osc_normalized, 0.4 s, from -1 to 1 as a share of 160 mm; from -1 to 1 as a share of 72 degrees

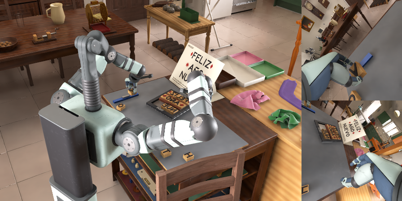R 436 -297 276, 0 0 -100, 97 26 0, 28, tips 12 11 104, 12 68 105, 5 37 63, -8 34 56. L 574 242 91, 0 1 -100, -35 -94 0, 24, tips 13 -14 104, 12 -63 105, 5 -37 53, -8 -36 47. Base. Camera -661 -837 1108, 66 50 -55, 61 -79 0

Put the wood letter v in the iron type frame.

[0.000, -0.002, -0.001, 0.000, 0.000, 0.000, 0.31, 0.000, 0.000, 0.000, 0.000, 0.000, 0.000, 0.000, 0.000, 0.000, 0.000, 0.000, 0.000, 0.152, -0.445, 0.012, 0.001, 0.001, -0.464, 0.79, 0.000, 0.000, 0.000, 0.000, 0.000, 0.000, 0.000, 0.000, 0.000, 0.000, 0.000, 0.000, 0.000, 0.000, 0.000]
